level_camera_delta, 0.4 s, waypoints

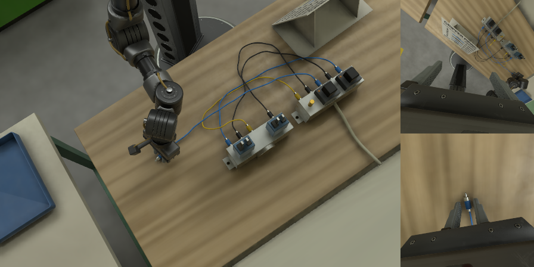R -213 1092 224, -19 97 -18, -69 0 72, 28. L 268 540 642, 0 100 0, -49 0 -87, 110. Base. Camera 1111, -8 96 26, 100 8 0

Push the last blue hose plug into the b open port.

R500504500500500500500 L500500500 B500500500
